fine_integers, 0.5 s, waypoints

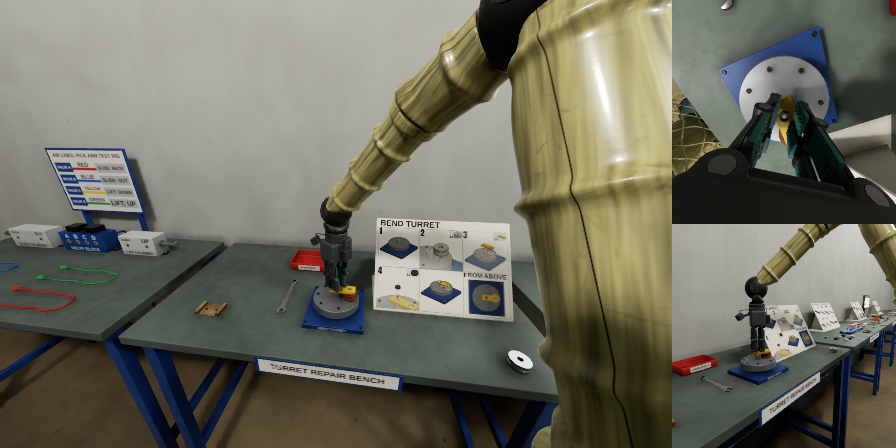R 685 -211 110, 1 0 -100, 45 -89 0, 20. Base. Camera 138 -29 533, 88 -29 -37, -32 -95 0
68469,-21064,11021,30568,7228,127,2036,0,0,0

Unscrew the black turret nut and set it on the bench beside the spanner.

68394,-21100,10930,30574,7186,116,39,17,2,1
